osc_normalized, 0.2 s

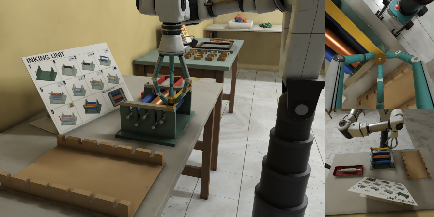R 377 5 154, 0 0 -100, -21 98 0, 26, tips 0 -19 198, 16 10 199, -16 10 199. Camera 179 836 457, 24 -90 -37, -97 -26 0

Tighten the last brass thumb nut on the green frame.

[-0.001, 0.000, -0.004, 0.000, 0.000, 0.000, 0.67, 0.000, -0.010, 0.001, 0.007, 0.007, 0.001, -0.009, 0.001, 0.001]
